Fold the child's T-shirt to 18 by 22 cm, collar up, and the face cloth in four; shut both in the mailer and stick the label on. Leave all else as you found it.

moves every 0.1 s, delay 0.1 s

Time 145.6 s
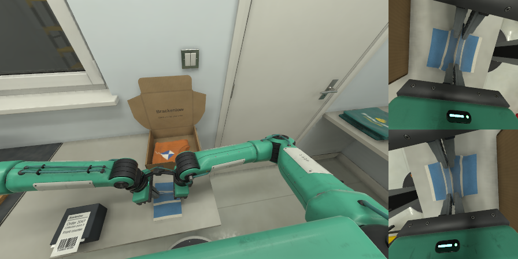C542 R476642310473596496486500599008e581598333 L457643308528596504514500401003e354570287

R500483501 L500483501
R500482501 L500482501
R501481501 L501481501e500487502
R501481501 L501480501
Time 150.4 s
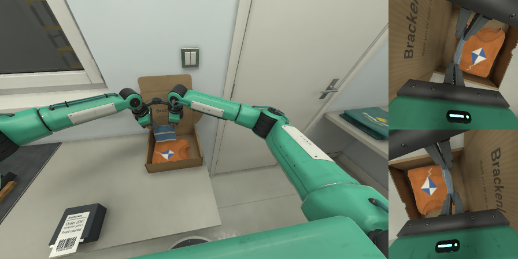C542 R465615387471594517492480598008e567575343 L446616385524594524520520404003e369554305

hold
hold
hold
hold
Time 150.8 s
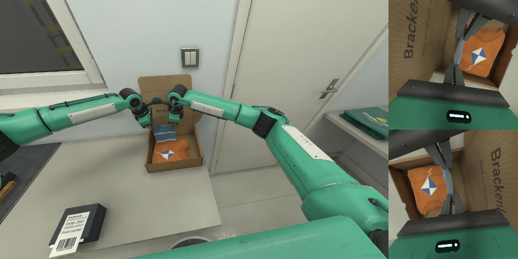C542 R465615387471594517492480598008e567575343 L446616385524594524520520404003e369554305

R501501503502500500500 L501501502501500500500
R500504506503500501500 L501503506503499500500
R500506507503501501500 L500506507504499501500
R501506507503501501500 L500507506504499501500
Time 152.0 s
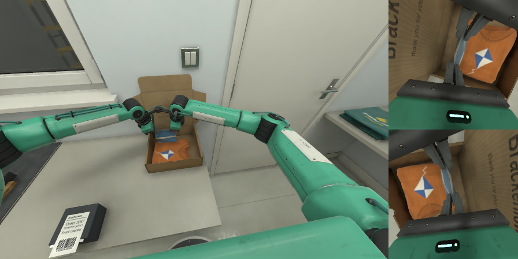C542 R465624386470592524494473596008e570579342 L446625385522592531522527406003e368559304

R504503481 L504503480501500500500e496499496
R503504481 L504503480
R503505482501500500500 L503505482501499500500
R503508482 L503509483
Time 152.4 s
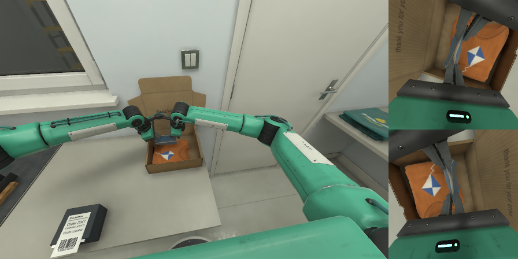C542 R466628379470592525494472596008e573582341 L447628377522592533522528407003e365560301

R503509484501501501500 L503509484501500500500
R503511484501501501500 L503510484502500500500
R504511484502500500500 L503511484
R503511485 L503512485501500501500
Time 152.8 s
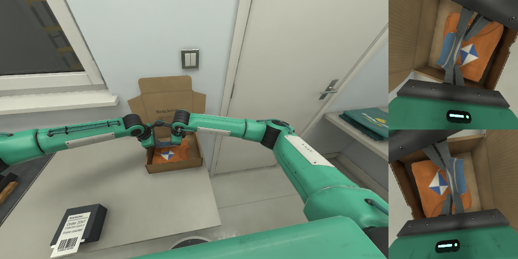C542 R467632372469591527495470595008e576585339 L448633370522591535523530407003e363562299

R503511485501500500500 L503512485502499501500
R503512485501501500500 L503511485
R503511485501501501500 L502511485
R503511485501500501500 L502511486501500500500
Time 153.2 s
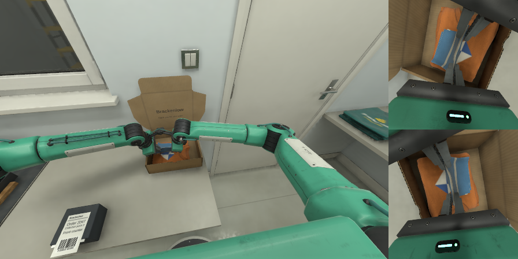C542 R468638366470591529496468595008e578588338 L449638364521591537523532408003e362565297

R503511486502500500500 L503511486502500500500e499506498
R502510488 L503509487
R502509489501500500500 L502508489501499501500
R502507490 L502507491502499501500
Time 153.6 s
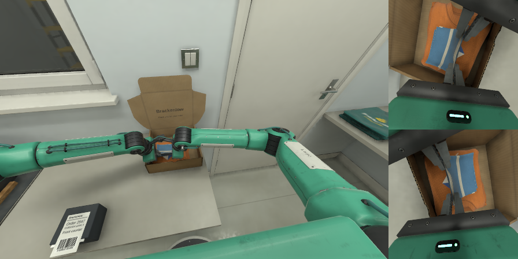C542 R469642361469590531496466594008e579592336 L450642359521590538523534409003e360567295

R502506491501501500500 L502507491
R502505493 L502506492501500500500
R501505494501500500500 L501504494501500500500
R502504495 L501503496
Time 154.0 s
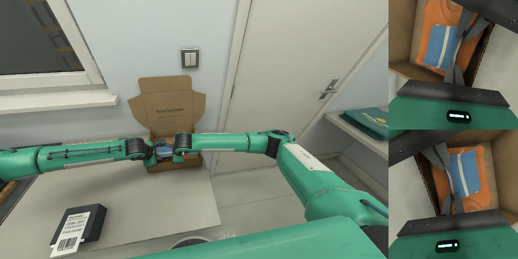C542 R469645358469589533497465594008e580594335 L451645356520589540524535410003e360570295

R501502497501500500500 L501502497
hold
hold
R501499499
R501499499500500501508 L501499499500500500515
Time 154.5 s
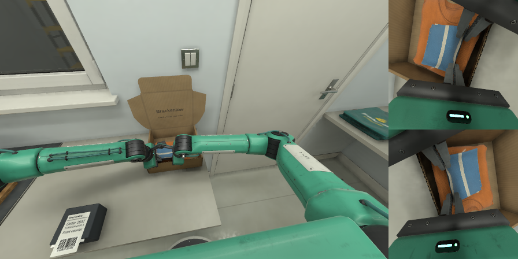C542 R469646357469589534496464593008e580595335 L451646355520589540524536410003e360571294

R501498499498500500500 L500499499499500500512
R500498499496499500500 L500499499497501499511
R500498499495499500500 L500499499496501499500
R501499497495499499504 L501499498495501499500
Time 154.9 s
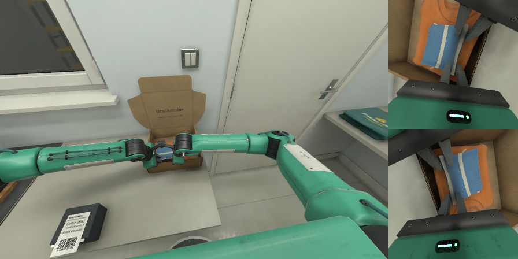C542 R469646357469590531496467594016e580595335 L451646355521590538523534409018e360570294

R501498497495498499500 L502498497495502500500
R501498497495498499500 L501497496495502500500
R501498496495499499500 L501497495495501499500
R501497495495498500500 L501497496494501499503
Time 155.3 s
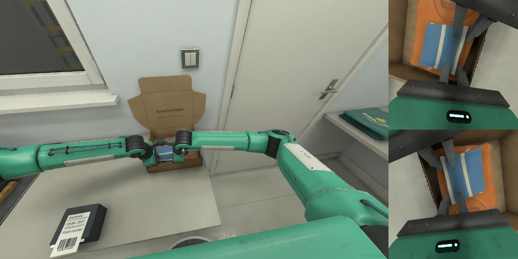C542 R470645356470593523493474596020e580594335 L451646354522592531521527406018e360569295

R501496496494498500500 L501496496494502499500
R502495497494499499503 L501495496495502499500
R501493497496499499500 L500494496496501500500
R501491498497499499500 L500492497497501500503e502493503
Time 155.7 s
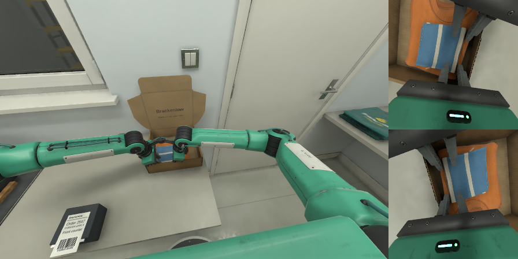C542 R470644354470594514491483598022e579593336 L451645352524594523519518404021e360567295

R503488498 L500488499498501500500e499491501
R504485499499500500503 L498484500e499491500
R504482500 L497481499499500500500
R504478502 L496478499499500500503
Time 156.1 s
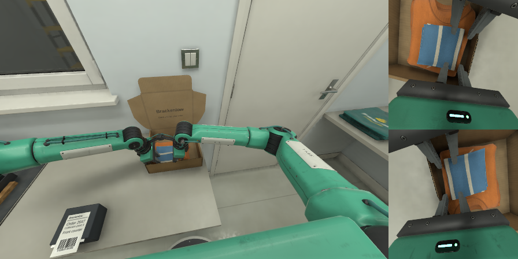C542 R471640354471595511490486598026e580590337 L450640352525595519519515403024e360564295

R505475502499500500500 L495476499
R505475501 L496475500
R504483500 L498483500
R502494500500499500505
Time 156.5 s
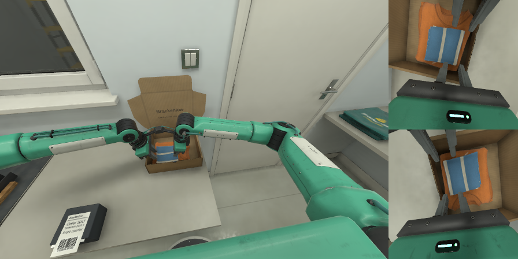C542 R472630355471595510490487599026e581586338 L448631352525595518519514403027e358560294

hold
R500500499500500500500
R501499499500500500497
R501499499
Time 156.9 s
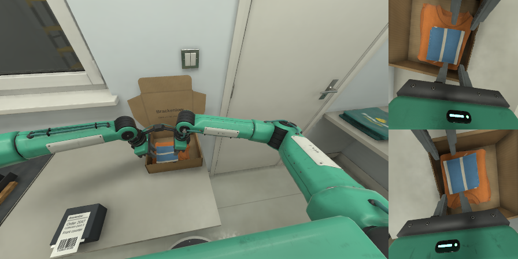C542 R473629355470595510489487599031e582585338 L448629352525595518518514403027e358559293

hold
L500499499
hold
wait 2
R506493503500500500522 L497493502500500499523
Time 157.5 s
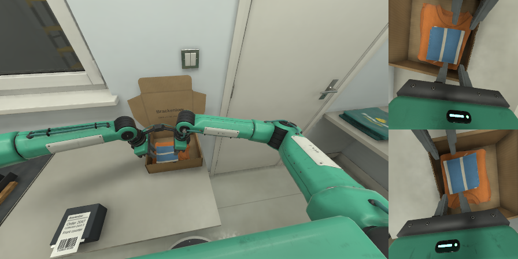C542 R473628355471595510489487599028e582585338 L448629352525595518518514403027e358559293

R512486508500500501500 L492486505
R516481512501500502500 L489481507501501499500
R518479513501499502500 L488479508501501498500
R521477515500499502500 L486477509501501498500e493491493
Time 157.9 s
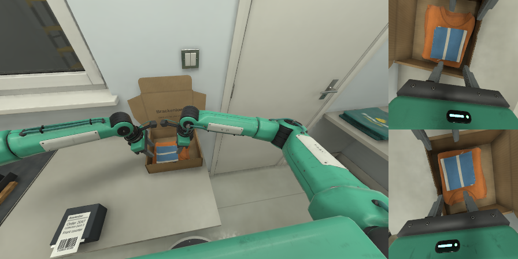C542 R477624358469595510489486598050e586582338 L445624354526595519518514403050e356557291

R522476516500499502500e510493498 L484475510501501498500e495489493
R523474518500499502500e519486497 L483473511501501498500
R525473518500499503500 L482472512501501498500
R526471519 L482471512501501498500
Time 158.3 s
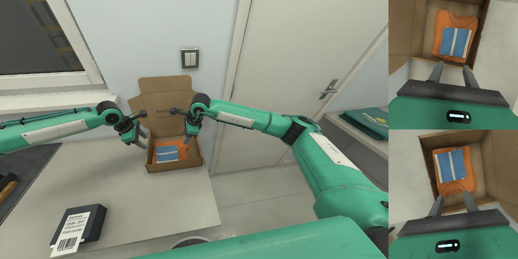C542 R486613366466594509488486598050e594577336 L438614359530594519517515403050e353553287

R526471519501499502500 L482470512501501498500
R526470520501499503500 L481470512501501498500
R526471520 L481470512501501498500
R526472519500499502500 L482471512501501498500
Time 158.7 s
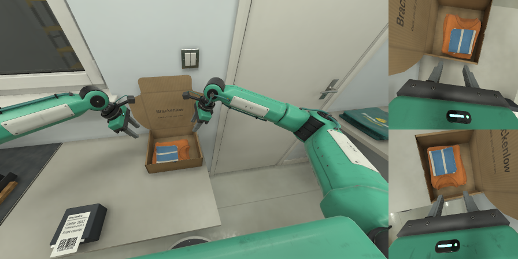C542 R497601374462592510487484598050e602571334 L429601365533592520516515403050e351550284

R525472518500499503500 L482471512501501498500e500492499
R524473517 L483473511501501498500e500492499
R522474517501499502500 L484474510501501498500e500494499
R520476516501499502500 L485476509501501498500e501496501
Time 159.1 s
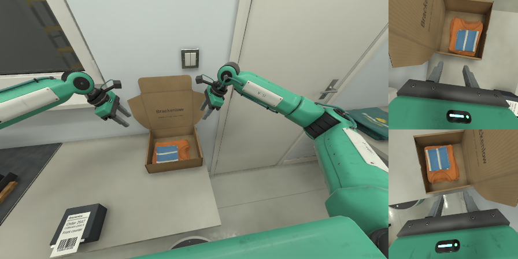C542 R508589383459591509487484598050e608567331 L421589370536591521515516402050e350547282

R519479514 L486478508501501498500e502495502
R516481511500500502500 L489481507
R514484509 L491484506501500499500
R509490505 L495490503
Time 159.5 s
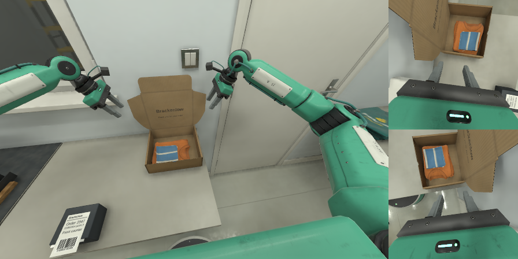C542 R516580389457590509486483598050e610563330 L415580374539590521514517402050e350544282

R503497501501499500500
hold
R500499499500500500500
R500499500 L501499500
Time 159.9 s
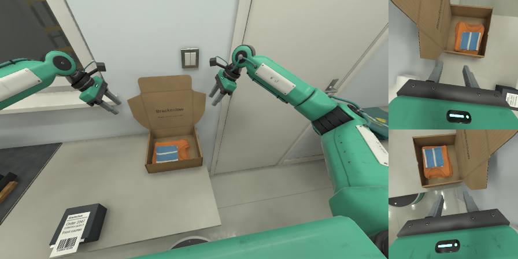C542 R518578391456589510486482597050e611562330 L414578375540589522514517403050e350544282

R498499505 L501499505
R497499510 L501498511
R495499516 L501498517
R494498519 L501498520
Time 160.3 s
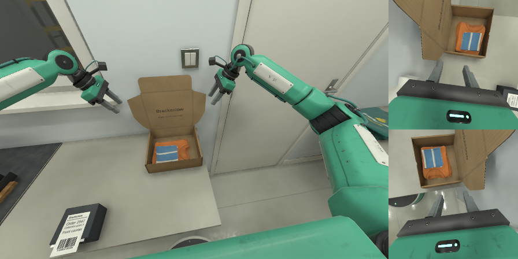C542 R517577393456589509486483597050e609562331 L414577378540589522514517403050e351544284

R493497520 L501498522
R493497520 L501498522
R493498520 L501497522e516496519
R494498519 L501497521
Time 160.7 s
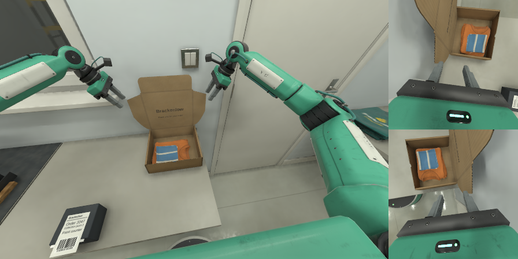C542 R514577402456589509486483597050e602560335 L414577388540589521514517402050e357544291

R494498517 L502497518
R496498513 L501499514
R498498507 L500499507
hold
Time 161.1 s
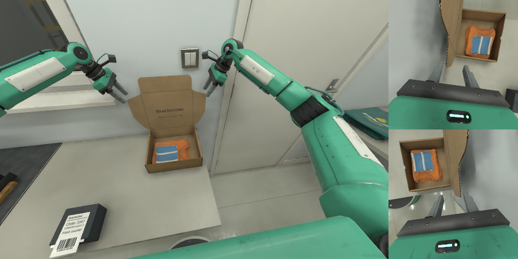C542 R512577410456589509486483598050e595559338 L415577396540589521514517402050e362543297

hold
hold
R498504499 L503503500
R496509499 L505508501
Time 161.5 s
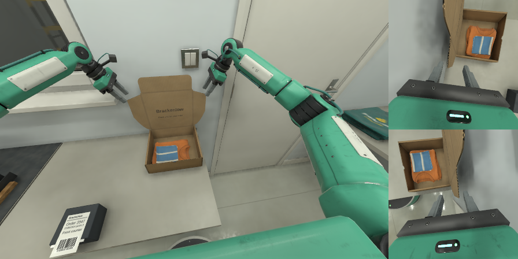C542 R512576411456589509486483597050e594558338 L414577396540589522514517403050e363543298

R494512500499500500500 L506512502
R494513500 L507513502499500501500
R493514500 L508514502
R494514499 L508514502
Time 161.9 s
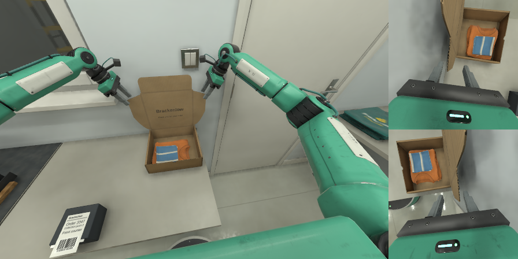C542 R509582411456589508486484598050e593561339 L417582398539589521514517402050e364545299

R494512499 L506512501
R495509499 L505509501
R497505499 L503505500
hold
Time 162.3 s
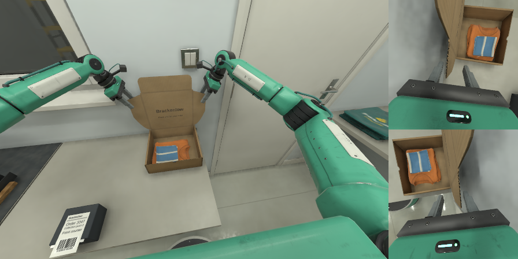C542 R507587411456589509486484598050e592563339 L419587399539590521514516402050e365547301

hold
hold
hold
R501499499498500500483 L500499498499500499483
R501499499497500500476 L500499497498500499476
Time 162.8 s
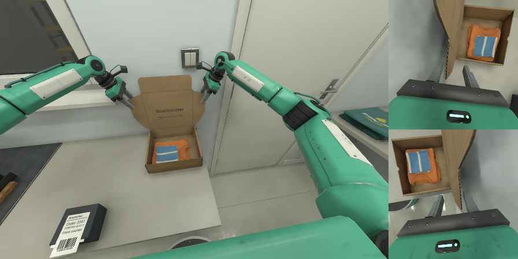C542 R506588411456589509486484598050e592564339 L420588399539590521514516402050e365548301

R500499498498500499500 L501499497498500499500
R500499498498500499493 L501499497498500500493
L500499497498500500500
R501499498499500500494 L500499497498500500493
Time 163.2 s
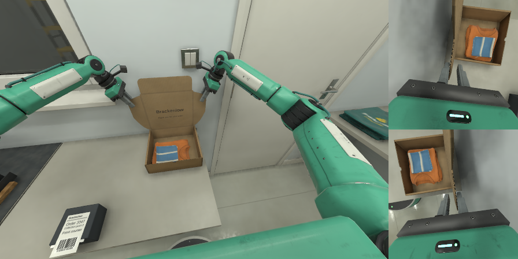C542 R506588411457590505486488598019e590563340 L420588398540590518514513402019e366548301

R501499497498500500500 L501499498498500500500e505498504
R501499497498500500495 L501499498498500499495e505496504
R501499497498500500500 L501499498e504500504
L501499498499500500500
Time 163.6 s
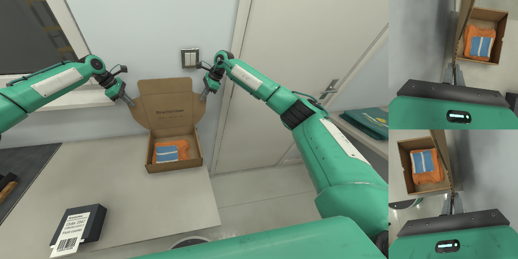C542 R507588410457590503486490598005e589563340 L420588398541590515514510402005e366546302

R500499497
L501499498499500500500
hold
L500499499
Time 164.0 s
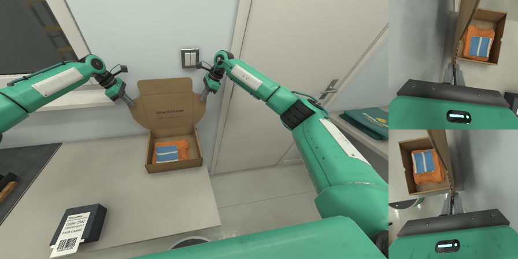C542 R507588410457590502486491599005e589563340 L420588397541590514514508401005e367547302

R500499499500501500500
R500499498499503500500 L500500498500497500500
R501499497499506500500 L501500497500494500500
R501499496500508500500 L501499496500492499500
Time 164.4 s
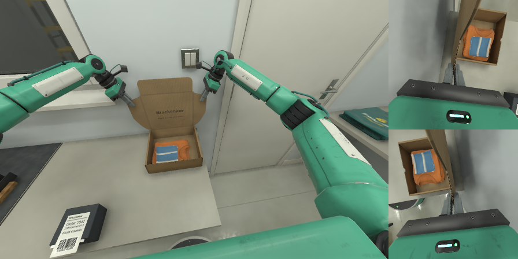C542 R507588410457590502488492599005e590563340 L420588397541590514516508402005e367547302

R501500496500509501500 L501499496500491499500
R501500496500511501500 L501500496500489499500
R500500496499512501500 L501500496500488499500
R499500495499512501500 L502500496500488499500
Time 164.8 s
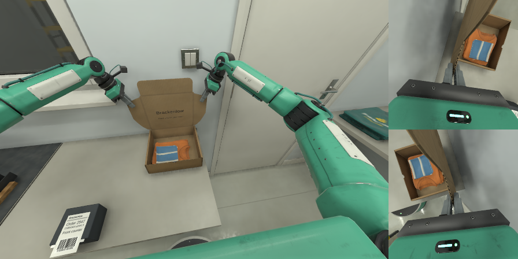C542 R507588409457590508502493600006e593564339 L420588396540590520530508405005e364547299

R499499495499513501500 L503500496500487499500
R499499495499513501500 L503500496499486499500e497496496
R498499495500514501500 L504500496499486499500e498495497
R497499495500514501500 L505499496500486499500e498495497
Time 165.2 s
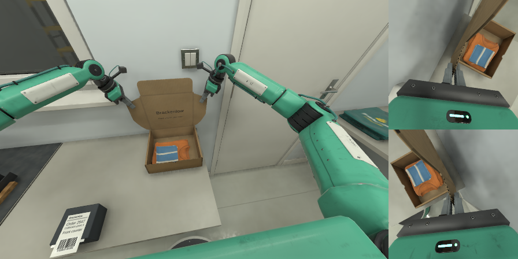C542 R507589407458590514521495598007e596565338 L420589395536589526548506412006e361546296

R497499495500514501500 L505499496500486499500
R496499495499515501500 L505499497500485499500
R496499495499515501500 L505499497500485499500
R496499495500514501500 L506499497500486499500
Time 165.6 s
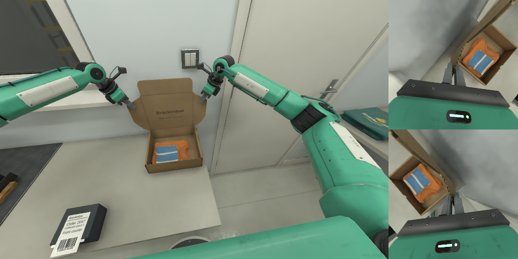C542 R506589406461590522541496591007e598565337 L421589394531589532565505424006e359544294

R496499495500513501500 L506499497500487500500
R495499496500512501500 L506499498500487500500
R496499496500512501500 L506499498500488499500
R496499496500511501500 L505499498500489499500
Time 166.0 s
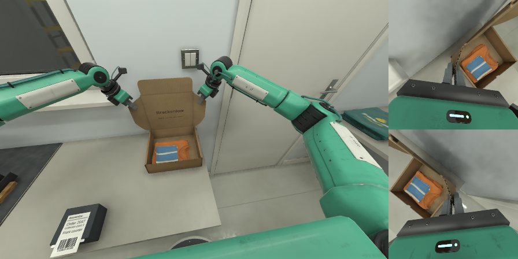C542 R505589405465589528558497581006e598564337 L423589393525589538579504439006e359542294

R496498497500510500500 L505499498500490500500e505493504
R496498497499509500500 L505499499499491500500
R496499497500508501500 L504499499499492500500
hold
